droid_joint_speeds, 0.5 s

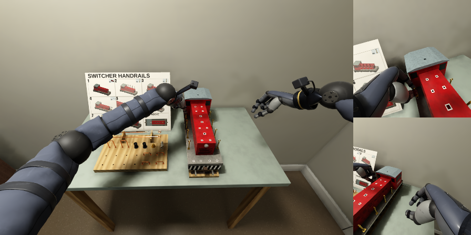R joints 72 75 -67 100 -87 46 -149, 580 -321 1013, 8 50 -86, 100 0 9, 4, tips 15 32 125, 16 60 125, 6 43 74, -10 40 66, -21 39 59. L joints 72 11 -69 71 41 -62 72, 693 -56 940, 8 -40 -91, -100 -9 -4, 0, tips 15 -41 125, 16 -54 125, 6 -44 66, -10 -41 59, -21 -41 54. Torso joints 657. Base. Camera 134 -2 1377, 76 -2 -65, -2 -100 0

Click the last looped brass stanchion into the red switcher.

[0.00, 0.00, 0.00, 0.00, 0.00, 0.00, 0.00, 0.95, 0.000, 0.000, 0.000, 0.000, 0.000, 0.000, 0.000, 0.000, 0.000, 0.000, 0.000, 0.000, 0.000, 0.000, 0.000, 0.00, 0.00, 0.00, 0.00, 0.00, 0.00, 0.00, 1.00, 0.000, 0.000, 0.000, 0.000, 0.000, 0.000, 0.000, 0.000, 0.002, 0.000, 0.000, 0.000, 0.000, 0.000, 0.000, 0.000, 0.000, 0.000, 0.000]
